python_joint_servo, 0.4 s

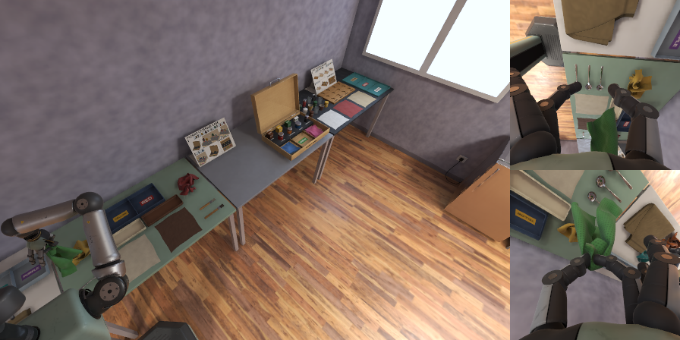R joints 126 21 -107 101 -70 24 41, 546 -39 482, 16 14 -98, -65 76 0, 0, tips 0 -12 144, 23 77 145, 0 4 142, -23 78 145. L joints 115 50 -113 112 -73 17 -29, 498 237 352, 0 -14 -99, 100 0 0, 40, tips 0 30 145, 23 -103 129, 0 -28 147, -23 -102 129. Torso joints 893. Base. Camera -499 -491 1618, 49 -43 -76, -67 -74 -1
right.servo_j([2.200, 0.373, -1.872, 1.754, -1.221, 0.421, 0.720])
right.gripper.move(0.000)
right.move_thumb(0.000, -0.012, 0.144)
right.move_index(0.023, 0.077, 0.145)
right.move_middle(0.000, 0.004, 0.142)
right.move_ring(-0.023, 0.078, 0.145)
left.servo_j([2.001, 0.880, -1.981, 1.951, -1.278, 0.290, -0.502])
left.gripper.move(0.040)
left.move_thumb(0.000, 0.030, 0.145)
left.move_index(0.023, -0.103, 0.129)
left.move_middle(0.000, -0.028, 0.147)
left.move_ring(-0.023, -0.102, 0.129)
torso.move(0.893)
base.move(0.000, 0.000, 0.000)

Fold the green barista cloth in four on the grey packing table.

right.servo_j([2.200, 0.378, -1.872, 1.757, -1.221, 0.420, 0.718])
right.move_thumb(0.000, 0.005, 0.135)
right.move_middle(0.000, -0.017, 0.131)
right.move_ring(-0.023, 0.077, 0.146)
left.servo_j([2.001, 0.876, -1.979, 1.952, -1.279, 0.290, -0.498])
left.move_thumb(0.000, 0.029, 0.145)
left.move_ring(-0.023, -0.103, 0.129)
base.move(0.000, -0.005, 0.000)
